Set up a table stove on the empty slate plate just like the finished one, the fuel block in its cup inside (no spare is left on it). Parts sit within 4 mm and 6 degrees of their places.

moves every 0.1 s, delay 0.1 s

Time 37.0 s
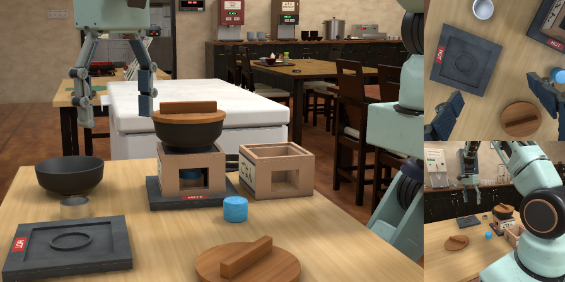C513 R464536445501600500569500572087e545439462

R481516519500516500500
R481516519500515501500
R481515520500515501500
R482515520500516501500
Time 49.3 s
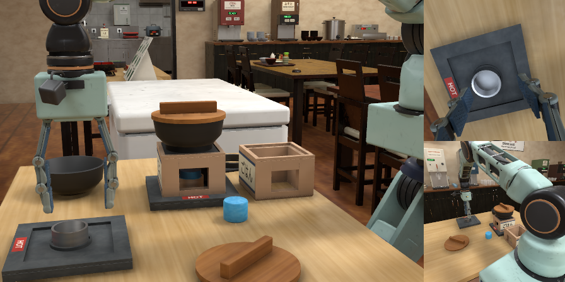C513 R453563433500600500597500524074e533460450

R502498501
hold
R500500500
hold
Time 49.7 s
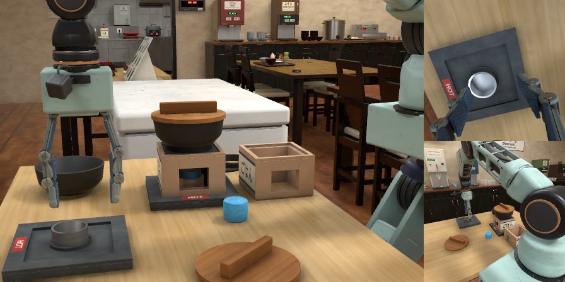C513 R454562433500600500597500524074e534459450

hold
R507500504
R515500508
R524499512
R531499515
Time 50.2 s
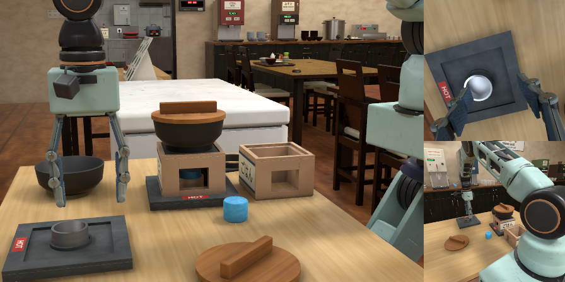C513 R458562436500600500597500524074e538453451

R535499517
R535499519
R535498518
R535498517
